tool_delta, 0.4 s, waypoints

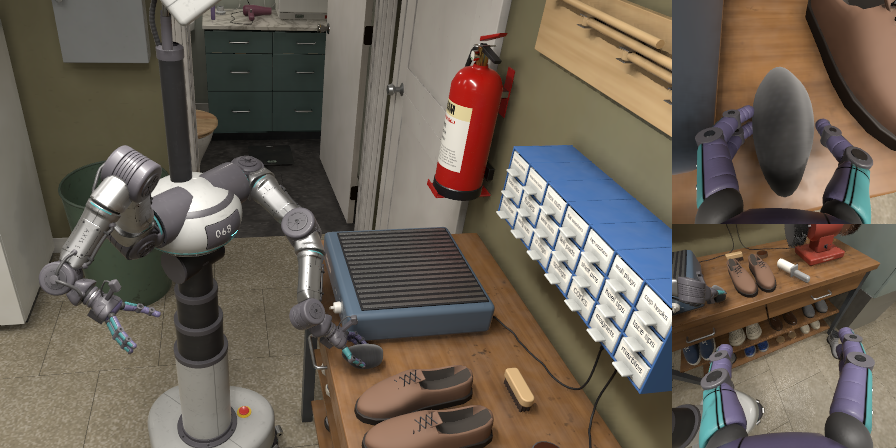R -307 761 802, 84 50 -20, -20 -5 -98, 83, tips 0 -50 96, 8 49 97, -8 49 97. L 122 990 996, 77 64 -2, -3 0 -100, 49, tips 0 32 96, 8 -29 97, -8 -27 97. Camera 1026, 3 54 84, 100 -6 0

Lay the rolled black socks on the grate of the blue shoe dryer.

R500500500 L541496462500500500481t500477496i500519496m500517497
